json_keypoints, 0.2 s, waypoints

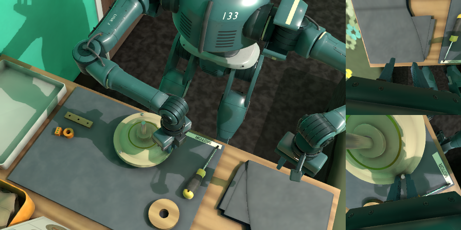R 414 25 74, -1 -1 -100, -92 38 1, 14. L 401 363 191, 0 0 -100, -26 -97 0, 40. Base. Camera 938 228 1104, -51 -20 -83, -42 91 4
{"right": {"points": [415.9, 26.9, 193.5, 429.9, 18.8, 73.4, 398.6, 31.8, 73.7]}, "left": {"points": [401.1, 363.2, 310.6, 393.2, 333.7, 190.7, 408.6, 392.0, 190.5]}, "base": [0.0, 0.0, 0.000]}

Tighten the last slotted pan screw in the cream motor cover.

{"right": {"points": [411.6, 27.3, 193.5, 432.9, 28.6, 73.3, 388.4, 23.2, 73.7]}, "left": {"points": [401.1, 363.2, 310.7, 393.1, 333.7, 190.8, 408.6, 392.0, 190.6]}}
